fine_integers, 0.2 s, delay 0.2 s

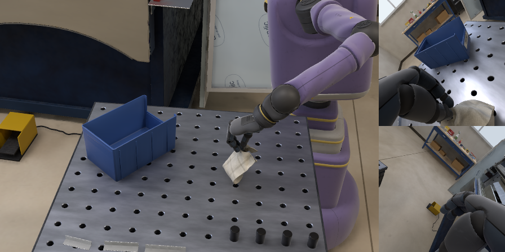R 412 37 1144, 0 0 -100, 100 0 0, 83, tips 17 -11 104, 26 92 107, 7 92 107. L 260 719 933, 2 -1 -100, -100 -6 -2, 0, tips 17 -32 107, 26 -44 108, 7 -44 108. Camera 217 1809 1815, 13 -79 -60, -98 -18 2
41176,3673,114366,22189,22191,24,8260,1667,-1075,10425,2632,9176,10657,718,9176,10657,25989,71879,93297,-22857,21495,-360,0,1655,-3250,10729,2632,-4395,10757,718,-4394,10756

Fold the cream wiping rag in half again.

41182,3681,114358,22185,22193,28,8260,1667,-1073,10425,2632,9174,10657,718,9174,10657,18245,71491,93578,-23439,20940,-362,0,1757,-4354,10427,2632,-3696,10429,718,-3895,10529
